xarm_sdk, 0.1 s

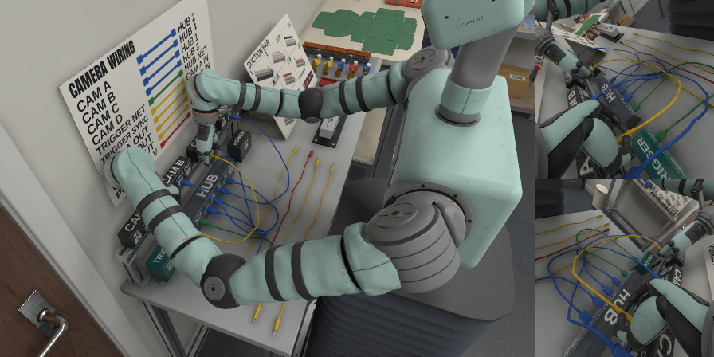R 530 -71 139, -6 -29 -96, 0 96 -29, 0, tips 15 31 90, 16 46 91, 6 38 53. L 530 156 140, -7 29 -95, -1 96 29, 0, tips 13 -31 89, 16 -46 91, 6 -38 53. Base. Camera 130 573 829, 24 -65 -72, -93 -35 0
right.set_servo_cartesian([530.0, -71.2, 139.0, -163.2, -3.5, 178.9])
right.set_gripper_position(0)
right.move_thumb(15.0, 30.5, 89.9)
right.move_index(15.8, 46.1, 91.2)
right.move_middle(5.5, 37.7, 52.7)
left.set_servo_cartesian([529.8, 155.6, 140.1, 162.9, -3.8, -178.4])
left.set_gripper_position(0)
left.move_thumb(12.9, -30.6, 89.0)
left.move_index(15.9, -45.6, 91.0)
left.move_middle(5.6, -37.9, 53.0)
base.move(0.0, 0.0, 0.0)

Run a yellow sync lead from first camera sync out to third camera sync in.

right.set_servo_cartesian([529.8, -71.1, 139.1, -163.2, -3.5, 178.9])
right.set_gripper_position(5)
right.move_thumb(17.4, 47.6, 79.9)
right.move_index(19.8, 29.1, 76.2)
left.set_servo_cartesian([529.9, 155.6, 140.1, 162.9, -3.8, -178.4])
left.set_gripper_position(1)
left.move_thumb(16.2, -47.2, 79.3)
left.move_index(19.7, -28.7, 77.2)
left.move_middle(5.7, -38.0, 53.0)
base.move(-0.1, -0.1, 0.0)
